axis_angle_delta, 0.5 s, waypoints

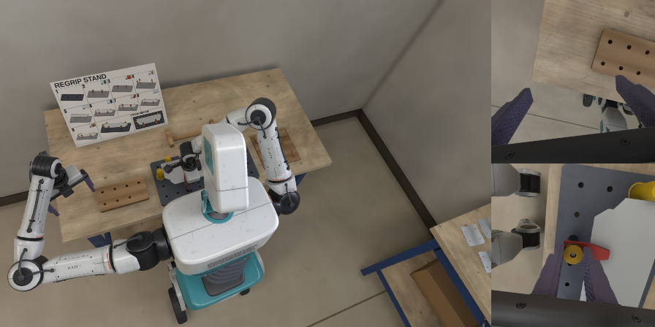R 322 4 71, 0 0 -100, 100 -6 0, 27. L 354 422 169, 1 0 -100, 35 -94 0, 128. Base. Camera -234 197 1328, 39 -32 -87, -40 -90 15

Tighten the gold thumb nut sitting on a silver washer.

right position: 0.0 0.0 0.0; rotation: -0.02 -0.01 1.00 3.5; gripper: 4.4
left position: 0.0 0.0 0.0; rotation: -0.02 0.02 1.00 0.5
base: 0.0 0.0 0.0
